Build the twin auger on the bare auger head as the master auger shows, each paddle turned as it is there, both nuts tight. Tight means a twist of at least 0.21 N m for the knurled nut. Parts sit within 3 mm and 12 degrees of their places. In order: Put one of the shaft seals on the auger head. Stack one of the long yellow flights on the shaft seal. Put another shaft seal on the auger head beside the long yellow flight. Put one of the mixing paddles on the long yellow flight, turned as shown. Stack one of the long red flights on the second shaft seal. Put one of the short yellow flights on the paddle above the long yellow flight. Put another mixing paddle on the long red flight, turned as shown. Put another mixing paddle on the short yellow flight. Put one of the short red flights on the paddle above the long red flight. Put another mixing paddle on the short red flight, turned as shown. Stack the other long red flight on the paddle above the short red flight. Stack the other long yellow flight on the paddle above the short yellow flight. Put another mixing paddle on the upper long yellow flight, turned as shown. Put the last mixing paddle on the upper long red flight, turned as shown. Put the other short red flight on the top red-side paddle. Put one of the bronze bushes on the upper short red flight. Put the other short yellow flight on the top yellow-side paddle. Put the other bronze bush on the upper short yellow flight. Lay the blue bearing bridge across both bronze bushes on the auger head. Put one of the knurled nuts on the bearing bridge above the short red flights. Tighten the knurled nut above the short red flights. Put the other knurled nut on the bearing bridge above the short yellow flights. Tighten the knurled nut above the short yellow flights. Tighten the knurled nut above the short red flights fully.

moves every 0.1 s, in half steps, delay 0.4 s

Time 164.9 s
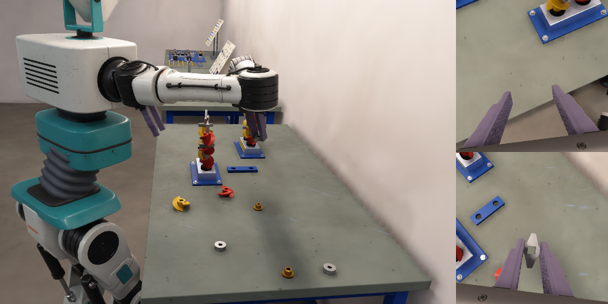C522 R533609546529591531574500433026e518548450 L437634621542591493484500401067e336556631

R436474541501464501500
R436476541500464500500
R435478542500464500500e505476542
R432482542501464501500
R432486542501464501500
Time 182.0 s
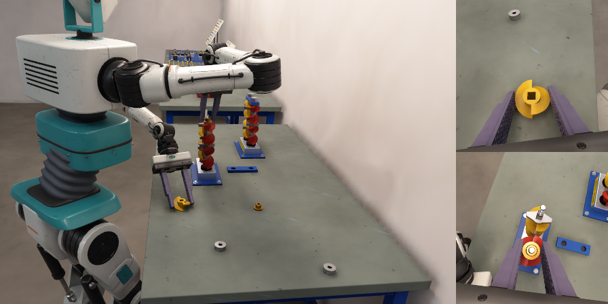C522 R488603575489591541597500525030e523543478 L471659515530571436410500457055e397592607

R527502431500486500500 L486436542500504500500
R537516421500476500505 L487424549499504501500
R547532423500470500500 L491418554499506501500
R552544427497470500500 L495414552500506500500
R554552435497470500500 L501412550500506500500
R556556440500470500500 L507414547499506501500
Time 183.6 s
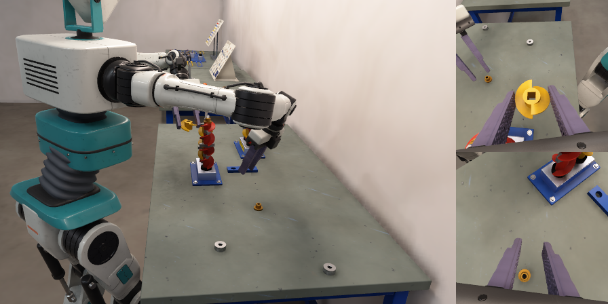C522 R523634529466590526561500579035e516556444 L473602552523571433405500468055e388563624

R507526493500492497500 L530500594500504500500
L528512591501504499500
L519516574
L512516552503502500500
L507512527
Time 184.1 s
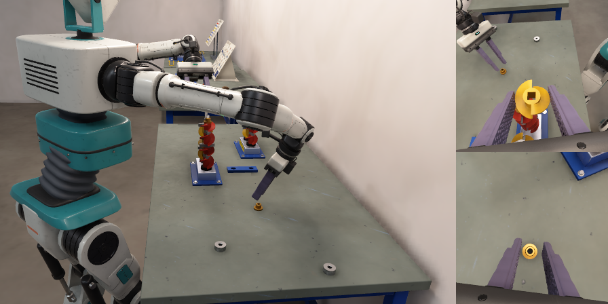C522 R532650520462591519544500590035e519559450 L482591574519570431404499472055e394557621

hold
R500500500
hold
R500504500
R499518499 L501504501
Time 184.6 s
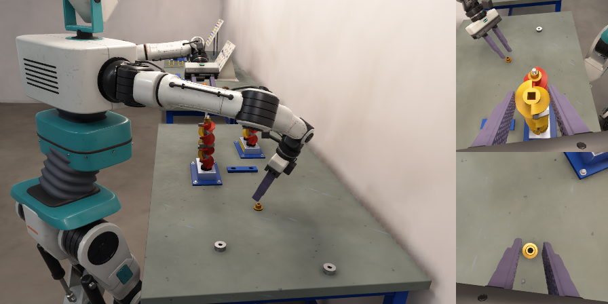C522 R532650520462591518543500590035e519559450 L486595589518570431403500475055e402556615

R499532499 L500508500
R499536499 L501514499
R499532501500500500473 L500520500
R500520500 L500528500
L500536500
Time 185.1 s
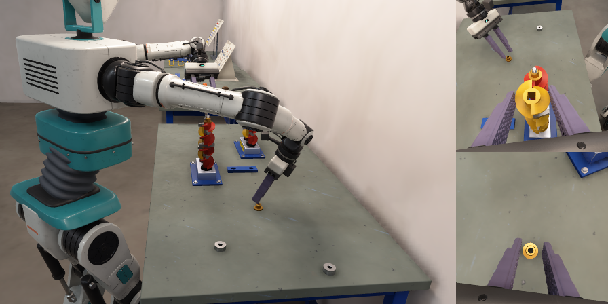C522 R532653520462591518543500590035e519560451 L486595589518571432403500475055e402556615

L500538500
L500536500
L500534500
L500532500500500500512
L500520500
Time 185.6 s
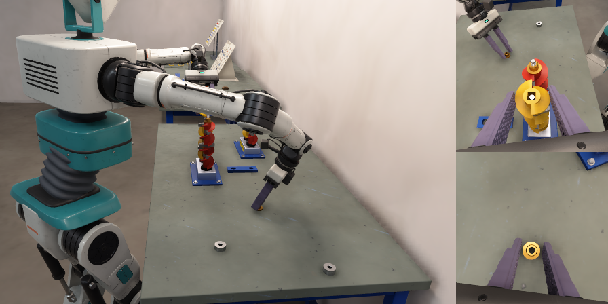C522 R532658520462591518543500590032e519562453 L486603589518571432403500475055e402560615

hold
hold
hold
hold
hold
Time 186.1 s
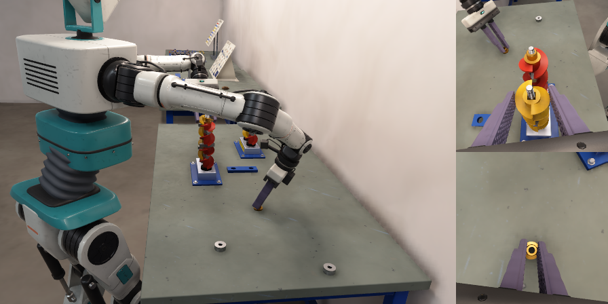C522 R532658520462591518543500590017e519562453 L486610589518570431403500475055e401564615

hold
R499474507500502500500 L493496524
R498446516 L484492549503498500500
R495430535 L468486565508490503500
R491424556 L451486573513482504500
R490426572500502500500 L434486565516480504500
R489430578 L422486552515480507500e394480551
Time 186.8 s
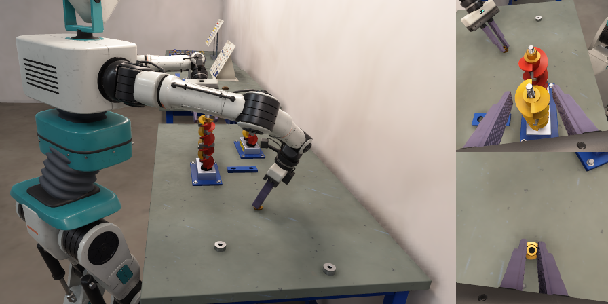C522 R532656520462591518544500590017e519561452 L485610591518571431403500475067e401564615

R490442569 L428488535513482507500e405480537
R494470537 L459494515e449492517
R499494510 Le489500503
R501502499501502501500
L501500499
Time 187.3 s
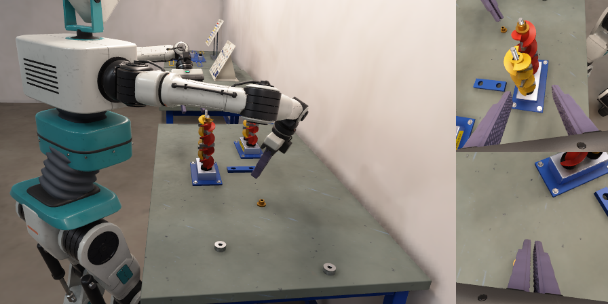C522 R529636536463591519545500589006e521557458 L470606608525579444408500460067e381559627

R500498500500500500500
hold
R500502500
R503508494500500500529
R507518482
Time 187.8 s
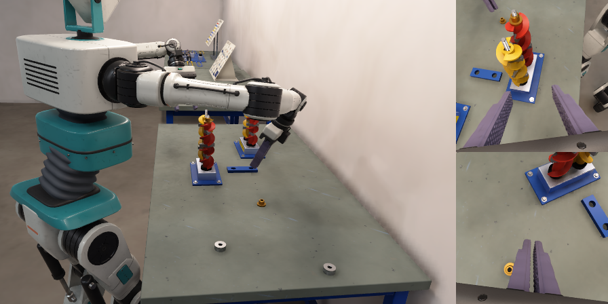C522 R529632541463591520546500589006e522556461 L465605610525581447410500457067e375558629

R514530466
R520538452
R523544449
R522548454
R513548468
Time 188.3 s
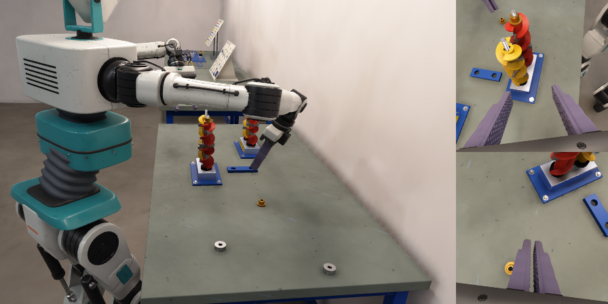C522 R529634539463591519545500589006e522557460 L465605610525581447410500457067e375558629

R507544485
R501530496
R500512500
hold
hold
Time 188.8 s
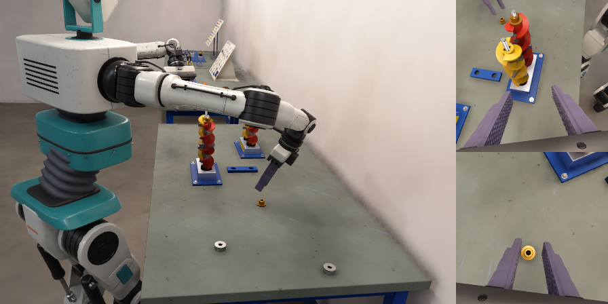C522 R535646527462591520546500589035e520560455 L465605610525581447410500457067e375558629

R500516500
R500534500
R500538500
R500532500500502500500
R501518499
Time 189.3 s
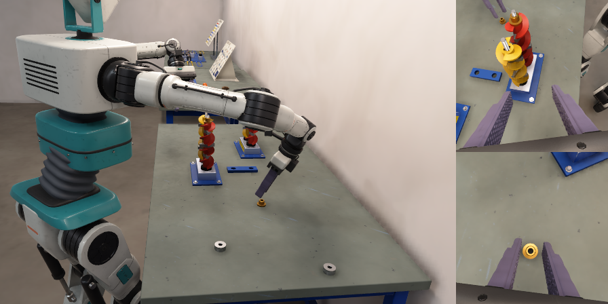C522 R535650527463591519546500589035e520561456 L465605610525581447410500457067e375558629

R500506500500500500500
hold
R500500500500500500473
hold
hold
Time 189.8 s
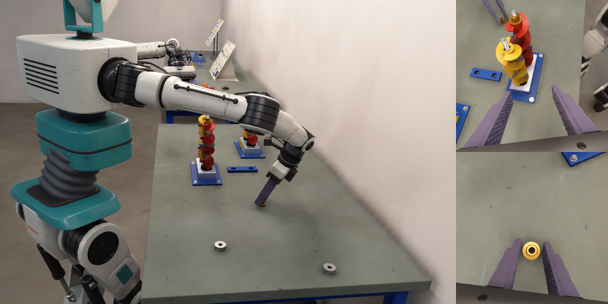C522 R535658527463591520546500589035e521564458 L465605610525581447410500457067e375558629

hold
hold
hold
hold
hold
R499474501
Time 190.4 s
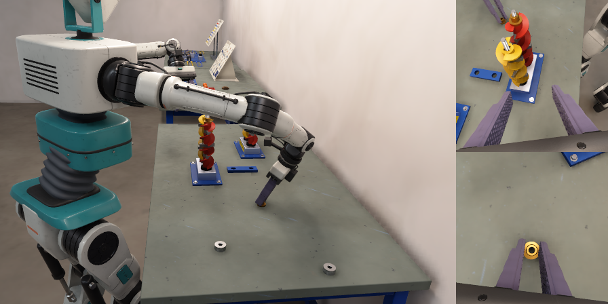C522 R535658527463591520546500589018e521564459 L465605610525581447410500457067e375558629

R497444506
R491422514
R483410522e499470487
R474410531499502501500e500470494
R467414541
R463422548
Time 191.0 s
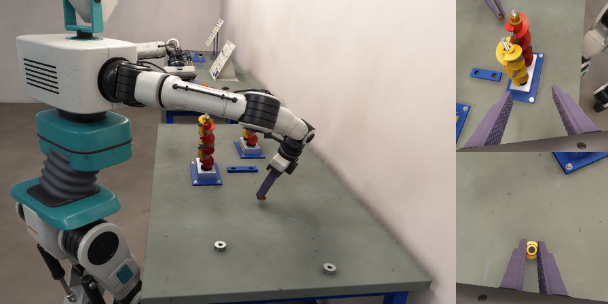C522 R535653527463591520546500589017e521562457 L465605610525581447410500457067e375558629

R459426555
R456430558
R453434560501502501500
R450440563
R450442566e508478548
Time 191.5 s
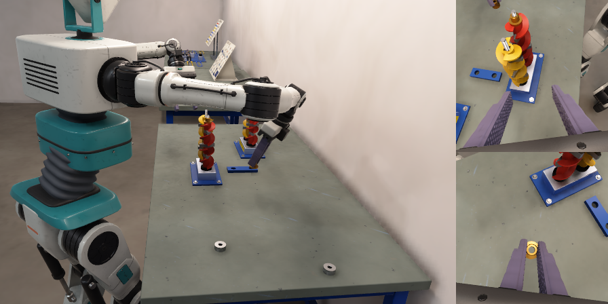C522 R526627538463591519547500588017e521555456 L465605610525581447410500457067e375558629

R449444567500502500500e507474552
R449448567e504472555
R447450569
R446452570
R444458572501502501500
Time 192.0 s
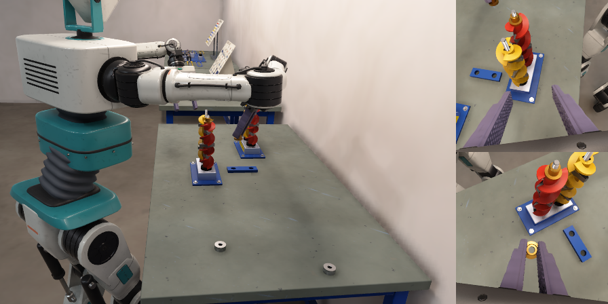C522 R513609556463591520548500588017e523550467 L465605610525581447410500457067e375558629

R443466573
R441474577
R443482576501502499500
R454496562
R467504544e487492541
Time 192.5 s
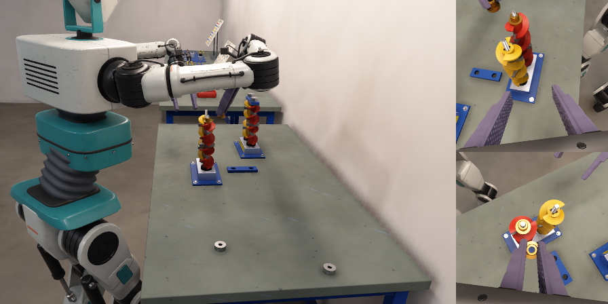C522 R497596575463591520549501587017e523544485 L465605610525581447410500457067e375558629

R483506522
L500500500
hold
hold
R500504500
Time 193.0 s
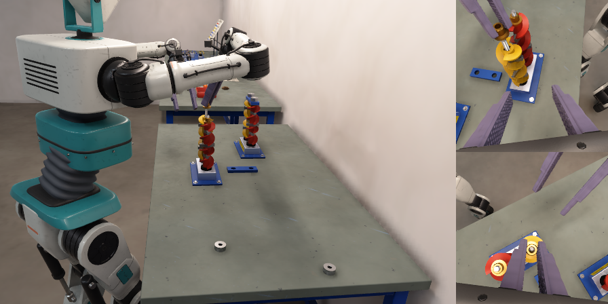C522 R485594592464591521550500587017e519540503 L465605610525581447410500457067e375558629

R501510499
R501514499
R500516500
R500522500
R501526499
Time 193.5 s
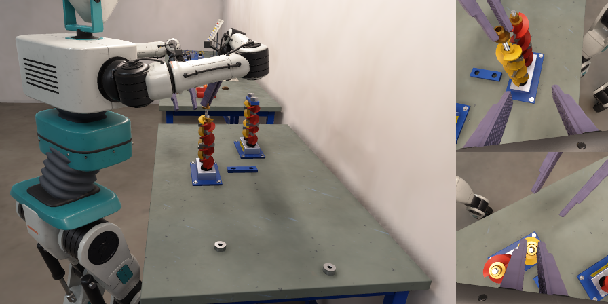C522 R484595592464591521550500586017e519540503 L465605610525581447410500457067e375558629

R501526499
R500522500500500500513
R500512500
R500504500
hold
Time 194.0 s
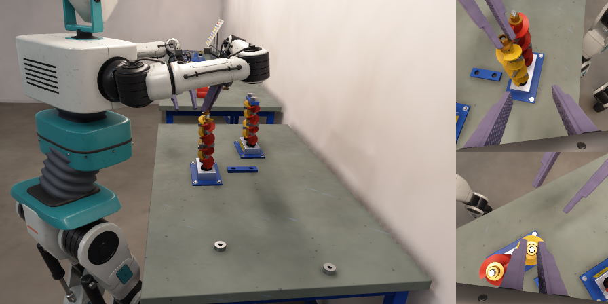C522 R485601592464591521550500586017e519543503 L465605610525581447410500457067e375558629

hold
hold
hold
hold
R520496489
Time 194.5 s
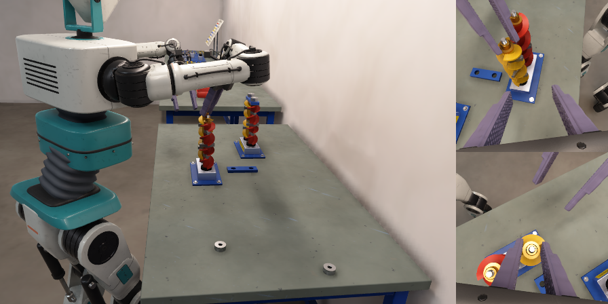C522 R485603592464591521550500586030e519544503 L465605610525581447410500457067e375558629

R541494476500498500500
R561506471497488494500
R572524474493478487522
R568546486492474483500
R561562499492474483500
R554572506494474483500
R548576512496474482500e486520542
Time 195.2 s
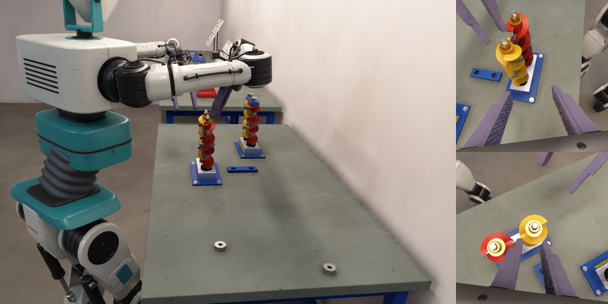C522 R493603587465592519547500588030e521545500 L465605610525581447410500457067e375558629

R544578516496474482500e481516544
R541576519499474482500e483526542
R539578517499474482500e481530538
R538578519499474482500
R535580519500474480500
